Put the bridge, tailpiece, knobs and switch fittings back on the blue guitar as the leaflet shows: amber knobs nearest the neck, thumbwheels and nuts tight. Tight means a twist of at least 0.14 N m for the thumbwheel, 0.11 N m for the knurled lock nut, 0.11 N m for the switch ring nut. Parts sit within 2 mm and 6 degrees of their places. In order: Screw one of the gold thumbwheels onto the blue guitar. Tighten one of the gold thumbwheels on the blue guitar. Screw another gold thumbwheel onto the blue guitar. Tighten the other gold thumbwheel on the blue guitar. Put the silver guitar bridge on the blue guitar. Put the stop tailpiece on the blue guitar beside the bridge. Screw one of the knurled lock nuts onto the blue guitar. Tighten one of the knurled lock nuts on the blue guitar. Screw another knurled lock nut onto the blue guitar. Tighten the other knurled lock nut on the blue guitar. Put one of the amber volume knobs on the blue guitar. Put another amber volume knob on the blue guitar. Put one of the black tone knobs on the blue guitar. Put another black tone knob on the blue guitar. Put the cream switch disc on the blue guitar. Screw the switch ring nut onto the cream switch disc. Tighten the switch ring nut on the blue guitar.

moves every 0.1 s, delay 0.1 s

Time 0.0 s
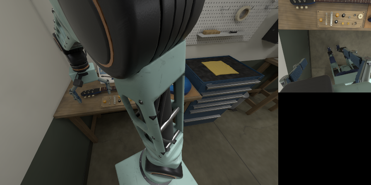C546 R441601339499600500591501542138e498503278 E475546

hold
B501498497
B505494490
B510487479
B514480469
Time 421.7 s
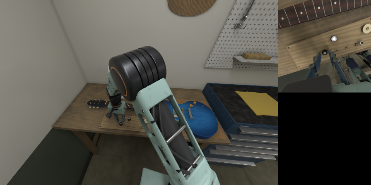C542 R466659349500600500599500484032e498527295 E515542

hold
hold
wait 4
R500503500
R500506500
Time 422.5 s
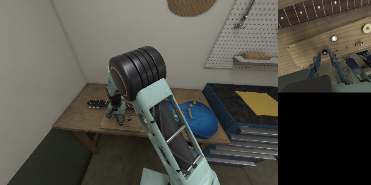C542 R466659349500600501599500484032e498528295 E515542

R499509499
R499509499
R499508499
R500508500
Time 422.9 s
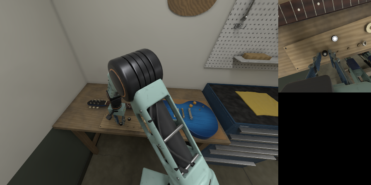C542 R465663349500600500599500484032e497529297 E515542

R500507500
R500504500
hold
hold
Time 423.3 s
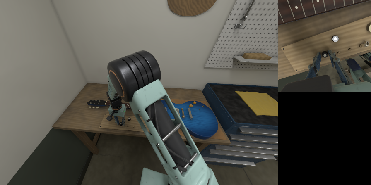C542 R465664349500600501599501484032e497530298 E515542

hold
R500501500500500500482
hold
hold
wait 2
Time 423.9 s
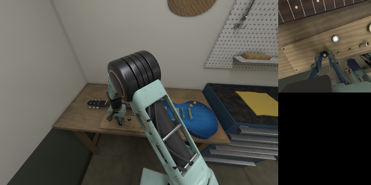C542 R465664349499600501599501484023e497530298 E515542

hold
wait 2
R500498500
R499495501
R498490501
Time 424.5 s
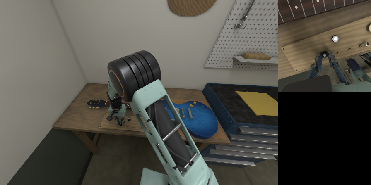C542 R465664349500600501599501484022e497530297 E515542

R498486500
R500480499
R501475499
R501472500
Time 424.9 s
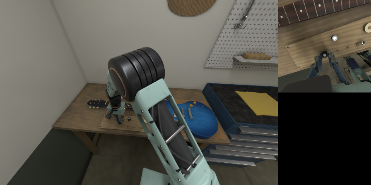C542 R465657349499600501599501484022e499526294 E515542

R501471503
R508472504
R516475504
R525481504499502500500
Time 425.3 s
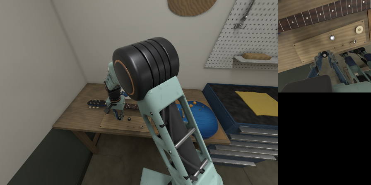C542 R467644350499600501599501484022e505520290 E515542

R532487506499503500500
R534492507500503500500
R535495509500502499500
R537497509500503499500e511496500
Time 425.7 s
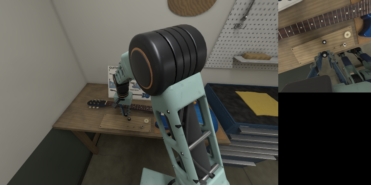C542 R481639352499600501598501480022e512517288 E515542

R540499509500503500500e511496501
R543499509500503500500
R544499508500503499500
R544499509500503499500
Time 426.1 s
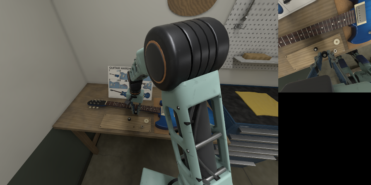C542 R499639356499600500597501476022e517515289 E515542

R546499510500504499500
R547499510500504500500
R548500510500503500500
R549500510500503500500
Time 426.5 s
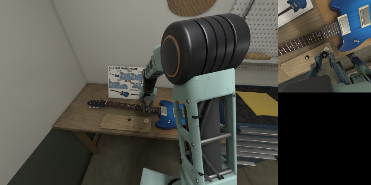C542 R519638360499600500596501471022e525515291 E515542

R550500509500504499500
R551499509500504499500
R552498510500504499500
R551499512500504500500
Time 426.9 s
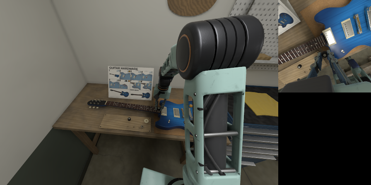C542 R541638364500600500594500465022e532516295 E515542

R550500513501504500500
R551502512501504499500
R550502511501504499500
R549501510500504500500
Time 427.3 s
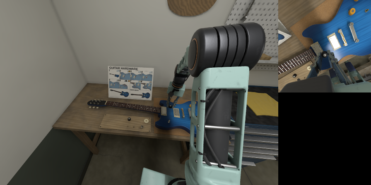C542 R563638369500600500592500460022e541520301 E515542

R550501510500503500500
R549502510500503499500
R545502511501504499500
R544502511501504500500
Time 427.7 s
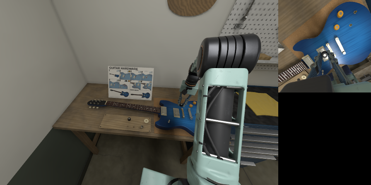C542 R584639373500600500589500455022e550526307 E515542

R545501510500503500500
R544500510500503499500e519518513
R540500508501503499500e517517511
R538501507501503499500
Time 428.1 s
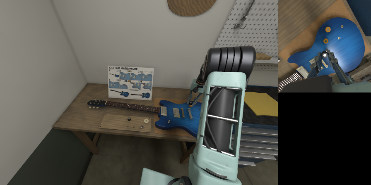C542 R603639378500600500587500450022e559534313 E515542

R537502506501503500500
R537503506501502500500
R536503506500502499500
R532504507500502499500
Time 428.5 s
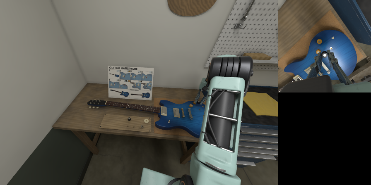C542 R620640380500600501585501447022e569542316 E515542

R530506508501502500500
R526511507501502500500
R521517505
R511522502
